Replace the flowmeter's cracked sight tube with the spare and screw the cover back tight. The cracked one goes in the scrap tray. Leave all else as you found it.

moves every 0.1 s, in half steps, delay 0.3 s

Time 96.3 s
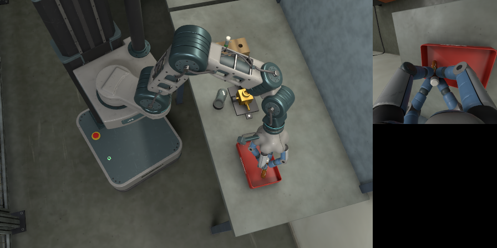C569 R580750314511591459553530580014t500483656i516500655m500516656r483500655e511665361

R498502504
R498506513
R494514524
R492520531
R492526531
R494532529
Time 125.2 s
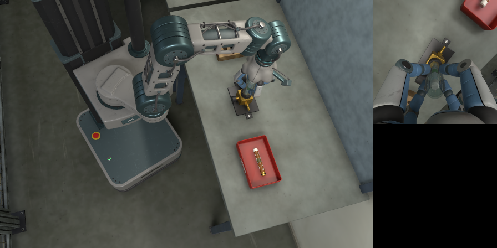C569 R569740380500600500400500496031t500475656i525500656m500525657r475500657e500662365

hold
Rt500515493i477500488m500474486r525500486
R500498500500510500500t500518491i471500484m500469482r530500482
R500498500500536500500t500520489i468500481m500466479r534500479
R500498500500564500500t500519490i470500482m500467480r532500480
R500498500499590498500t500514493i477500488m500474486r525500486
R500498500499606498500t500516492i473500485m500471483r529500483e496496517
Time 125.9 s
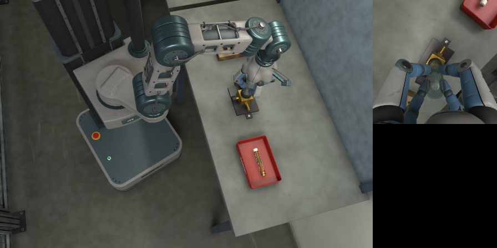C569 R569740380500600500400500499030t500476656i524500656m500525656r476500656e500662366

R500498500500612500500t500519490i470500482m500467480r532500480
R500498500500614500500t500520489i468500480m500466478r533500478
R500498500500614500500r533500479
R500498500500612500500
R500498500500612500500
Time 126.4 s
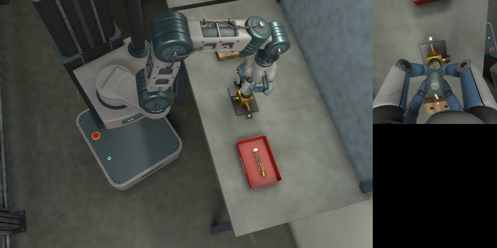C569 R569740380500600500432500573030t500476656i524500656m500525656r476500656e499661368

R500498500498612501500
R500498500498614501500
R500498500500614500500e498498525
R502498499500612500500
R502498499498612501500
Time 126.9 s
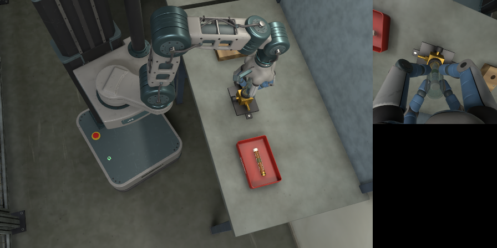C569 R569740380500600500530500595030t500476655i524500656m500525656r476500656e499661372

R502498499500612500500
R500498500499614498500
R502498499500614500500
R502498499500612500500
R502498499500612500500
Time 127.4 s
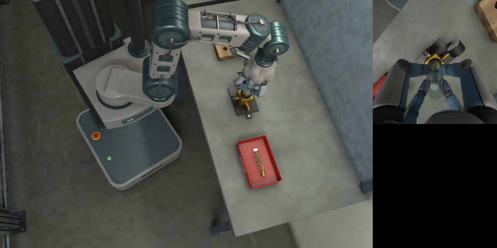C569 R569740380500600500598500521030t500476655i524500656m500524656r476500656e498661378

R502498499500612500500
R502498499500612500500
R502498499500614500500
R502498499500614500500
R502498499500612500500
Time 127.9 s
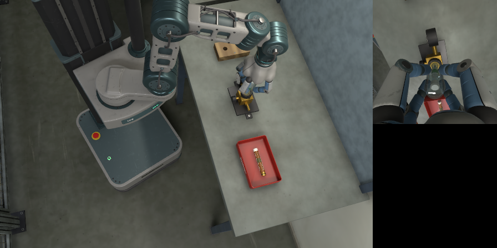C569 R569740380500600500567500425030t500476656i524500656m500524656r476500656e498660383

R502498499500612500500
R500498500500614500500
R500498500499614498500
R500498500499612498500
R500498500500612500500
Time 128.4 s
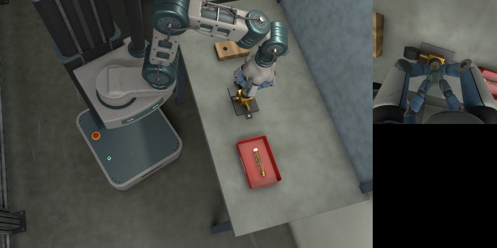C569 R569740380500600500468500405030t500476655i524500656m500524656r476500656e499661388

R502498499500606500500
R500498500500588500500t500519490m499466478
R500498500500562500500
R500498500500530500500
hold
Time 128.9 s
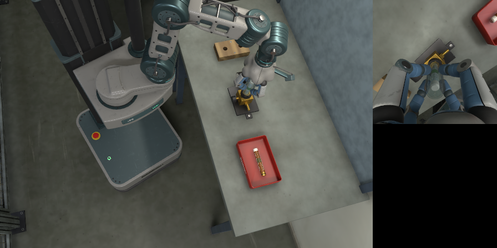C569 R569741380500600500402500480030t500476655i524500656m500524656r476500656e500661393

Rt500515493i474501485m499471483r528501483
Rt500512495i478501489m499476487r524501487
Rm499476487r524501487
Rt500510495i481501490m499479489r521501489
Rt500505498i492500496m499491496r509500496
Rt500499500i501500500m500501500r499500500
Rt500497500i502500500m500503500r497500500
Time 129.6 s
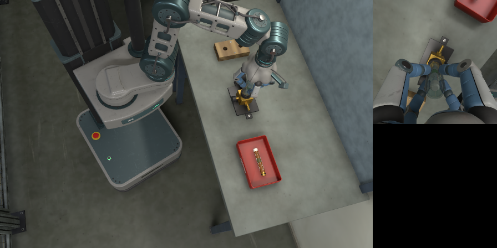C569 R569740380500600500400500508031t500475656i525500656m500525656r475500656e500661394

Rt500496500i504500500m500504500r496500500
Rt500493500i507500500m500506500r493500500
Rt500494501i507500501m500506501r494500501
Rr495500501
Rt500498501
R499500498500482500500
R500500500500458500500m500501500
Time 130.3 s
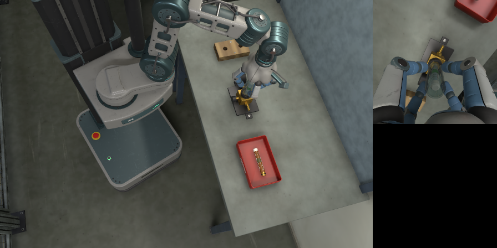C569 R569740380500600500400500508046t500467656i533500657m500532657r468500657e500661394

R500500500500428500500
R499500498500402500500t500499500
R499500498500388500500e496500490
R500498500500386500500
R501500502500386500500
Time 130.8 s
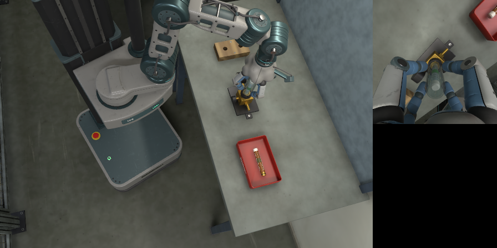C569 R569740380500600500405500468049t500466657i534500657m500534657r466500657e500661393

R500500497500386500500
R499500498500386500500
R500498500501386502500
R500498500501386502500
R502500499500386500500
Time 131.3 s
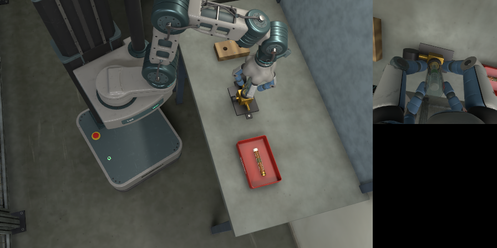C569 R569740380500600499482499402050t500465657i534500657m500534657r466500657e499661389

R500500500500386500500
R500500500501386502500
R500500500501386502500
R500500500500386500500
R500500500500386500500
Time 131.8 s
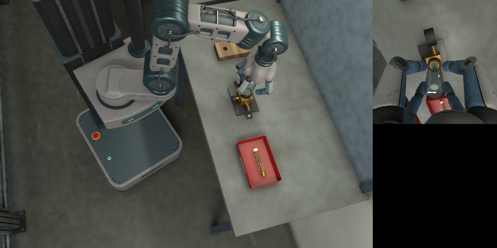C569 R569740380500600499578500437050t500465657i534500657m500534657r466500657e498661383

R500500500501386502500
R500500500501386502500
R499498498500388500500
R499498498500388500500
R500500500500386500500
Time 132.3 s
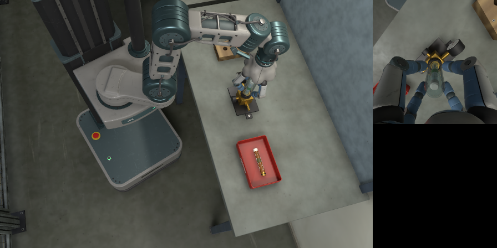C569 R569740380500600500593500538050t500465657i534500657m500534657r466500657e499661377

R500500500500386500500e501500489
R500500500500386500500
R498500501500386500500
R499500498500386500500
R500500500500386500500
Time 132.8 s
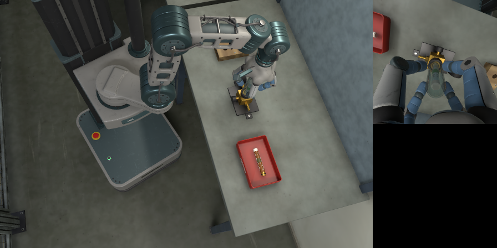C569 R569740380500600500512500599050t500465657i534500657m500534657r466500657e499661372

R500500500500386500500
R500500500500386500500
R500498500500388500500t500502500i499500500m500499500r501500500
R500498500500406500500t500503499i496500499m500495498r505500498
R500500500500430500500t500501500i499500500m500498500r502500500
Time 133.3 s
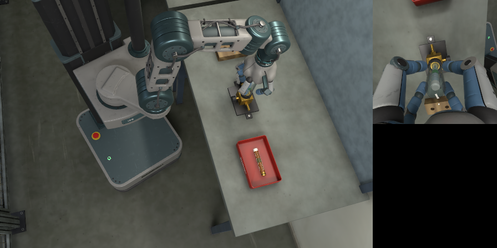C569 R569740380500600499418500558050t500465657i534500657m500534657r466500657e499661368

R500500500502460499500t500511500i489500500m500489500r511500500
Rt500510501i490500501m500490501
R499500498500498500500t500510500i490500500m500490500r509500500
Rt500504497i491500496m500490495r510500496
Rt500513491i478500487m500476486r524500486
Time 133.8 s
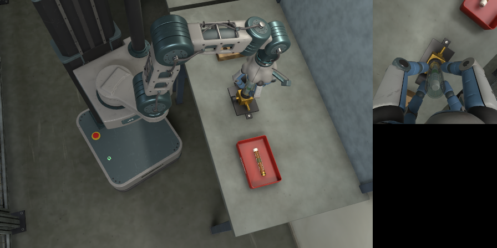C569 R569740380500600500400500496037t500472657i528500657m500528657r472500657e500662366

R500500500t500519488i471500481m500469480r531500480
Rt500514493i478500487m500476487r524500486
Ri478500488
Rm500476487r524500487
hold
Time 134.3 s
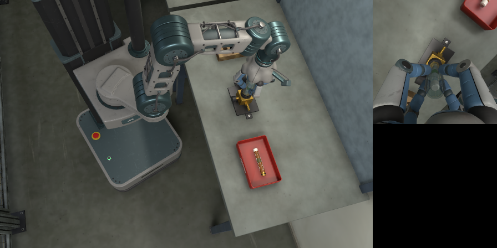C569 R569740380500600500400500496029t500476655i524500656m500524657r476500656e500662366

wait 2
R500498500500528500500
R500498500500560500500
R500498500500588500500t500514493i476500486m500474485r526500485
R500498500500606500500t500516492i472500484m500471483r529500483
R500498500500614500500t500519490i469500481m500468480r532500480
R500498500500616500500t500520489i468500479m500466478r534500478e496496520
R500498500499614498500
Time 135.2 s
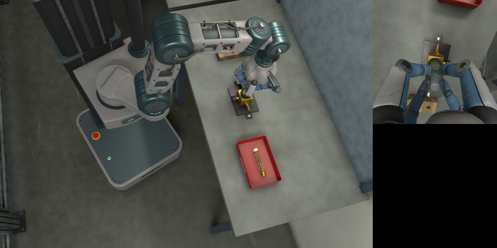C569 R569741380500600500410500544029t500476655i524500656m500524657r476500656e500662367

R500498500497614500500t500519490
R500498500500616500500
R502498499500616500500
R502498499500614500500
R502498499500616500500
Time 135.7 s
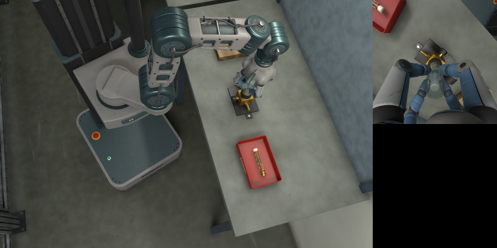C569 R569741380500600500496500600029t500477655i524500656m500524656r476500656e499661371

R502498499500616500500
R502498499500614500500
R502498499500614500500
R502498499500616500500
R502498499500616500500
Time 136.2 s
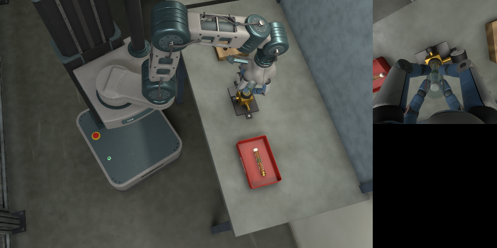C569 R569741380500600500586500551029t500477655i524500656m500524656r476500656e498661375

R502498499500616500500
R502498499500616500500e504500529
R502498499500614500500
R502498499500614500500
R502498499500616500500
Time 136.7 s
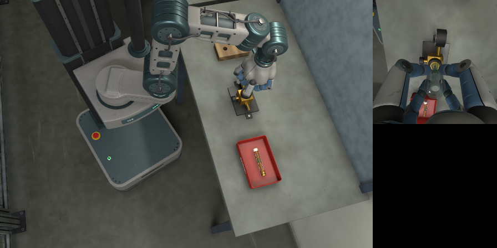C569 R569741380500600500586500448029t500476655i524500656m500524656r476500656e498660380

R502498499500616500500
R502498499500616500500
R502498499500616500500
R500498500499614498500
R500498500499610498500
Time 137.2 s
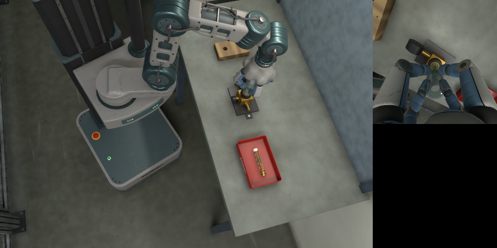C569 R569741380500600500495500400029t500477655i523500656m500524656r476500656e499661387

R500498500500602500500
R500498500500578500500
R500498500500554500500
R500498500500544500500t500516492i471499483m499469481r531499481
R500498500500542500500t500519491i468499480m499466478r534499478
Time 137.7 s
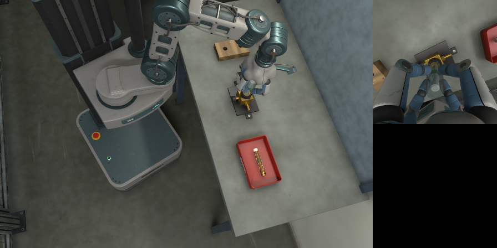C569 R569741380500600500414500450029t500477655i523500656m500524656r476500656e500661392

R500498500499542498500i468499480m499466478r534499478
R500498500499542498500i468499480m499466478r534499478
R500500500500496500500i468499480m499466478
hold
hold
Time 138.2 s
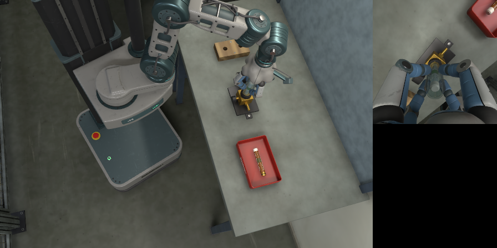C569 R569741380500600500401500486029t500476656i524500656m500524657r476500656e500661394

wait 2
Rt500515493i474499485m499472484r529499483
Rt500506498i489500495m500489495r512500495
Rt500499500i501500500m500501500r499500500
Rt500497500i503500500m500503500r497500500
Rt500495500i505500500m500504500r496500500
Rt500492500i508500500m500507500r493500500
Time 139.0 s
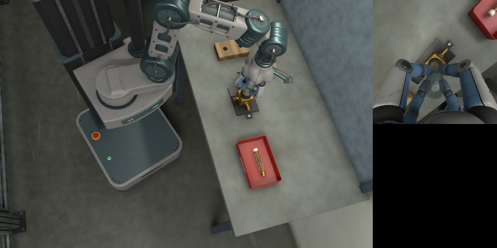C569 R569741380500600500402500480031t500476656i524500656m500525657r475500657e500661393

Rt500493501i507500501m500507500
hold
Rm500502501
hold
hold
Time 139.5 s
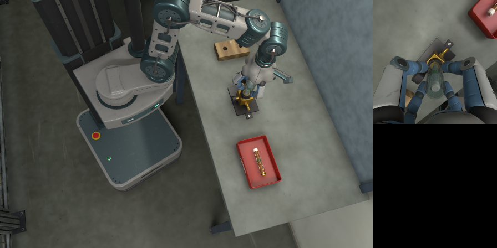C569 R569741380500600500402500481047t500467656i533500657m500533657r467500657e500661393

R500492500500488500500t500488500i512500500m500512500r488500500
R500482500500474500500t500479501i521500501m500520500r479500501
R499470498500456500500i519500500
R499462498500440500500
R500456500500430500500
R498452501500430500500
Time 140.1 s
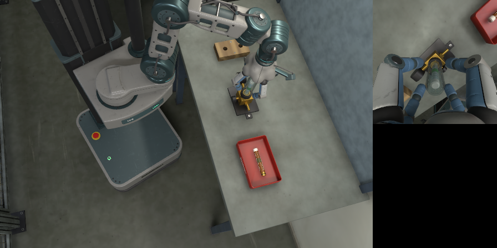C569 R569738380500600500405500468077t500451658i547500658m500547658r453500658e499661393

R500444500500442500500
R496438498501456502500
R480432496501476502500
R461432489
R440452483
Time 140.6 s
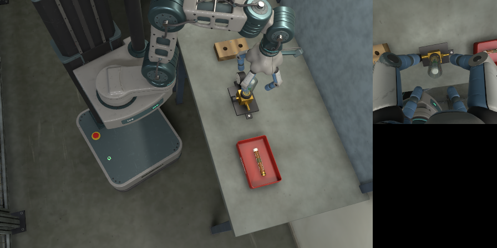C569 R569725380501600500438500421090t500445658i555500657m500554658r446500658e497660390

R430478481
R442494485
R460498490
R480502496
hold
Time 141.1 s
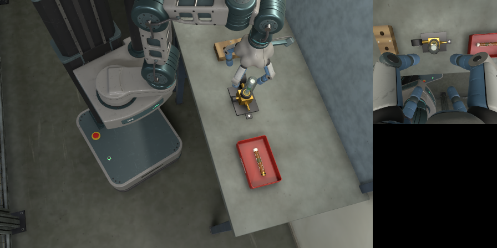C569 R556713377501600500444500417090t500445658i555500657m500554658r446500658e487660390

hold
hold
hold
hold
hold
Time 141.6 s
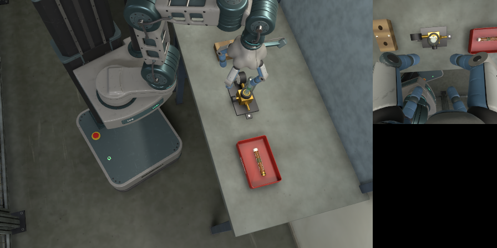C569 R552713376500600500444500417090t500445658i555500657m500554658r446500658e483660390

hold
hold
hold
hold
hold
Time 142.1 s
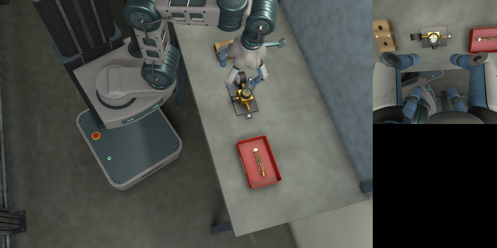C569 R552713376500600500444500417090t500445658i555500657m500554658r446500658e483660390

hold
hold
hold
hold
hold
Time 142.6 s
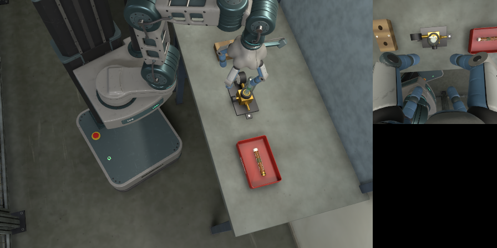C569 R552713376500600500444500417090t500445658i555500657m500554658r446500658e483660390

done
